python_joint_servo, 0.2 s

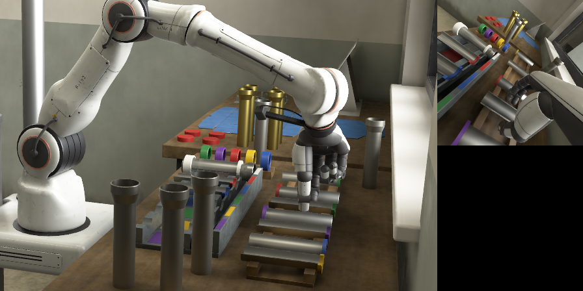R joints 8 27 85 10 93 -138, 624 48 36, 0 0 -100, 0 100 0, 56, tips 21 28 177, 33 105 178, 9 106 178, -14 57 94, -30 56 84. Torso joints 380. Camera 750 -1450 495, -20 95 -23, 97 22 5
arm.servo_j([0.146, 0.468, 1.476, 0.167, 1.629, -2.402])
arm.gripper.move(0.056)
arm.move_thumb(0.021, 0.028, 0.177)
arm.move_index(0.033, 0.105, 0.178)
arm.move_middle(0.009, 0.106, 0.178)
arm.move_ring(-0.014, 0.057, 0.094)
arm.move_little(-0.030, 0.056, 0.084)
torso.move(0.380)

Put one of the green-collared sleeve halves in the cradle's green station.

arm.servo_j([0.147, 0.466, 1.480, 0.168, 1.628, -2.404])
arm.gripper.move(0.053)
arm.move_thumb(0.021, 0.031, 0.177)
arm.move_index(0.033, 0.102, 0.178)
arm.move_middle(0.009, 0.103, 0.178)
arm.move_little(-0.030, 0.055, 0.084)
